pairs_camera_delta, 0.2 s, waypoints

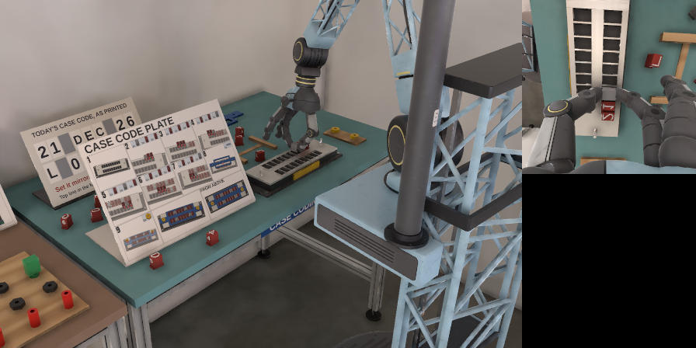R 108 -99 1772, -14 93 33, -73 -32 61, 19, tips 0 -22 176, 30 95 176, 0 20 178, -30 95 176. Base. Camera 830, 0 -88 -48

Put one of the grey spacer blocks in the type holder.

position x=+0 y=+2 z=+1 rotation rx=+0.3 ry=-0.3 rz=-0.1 grip=-15 thumb thumb_x=+0 thumb_y=+9 thumb_z=-3 index index_x=+0 index_y=+0 index_z=+0 middle middle_x=+0 middle_y=-12 middle_z=-4 ring ring_x=+0 ring_y=+0 ring_z=+0 | base forward=+0 left=+0 turn_left=+0.0
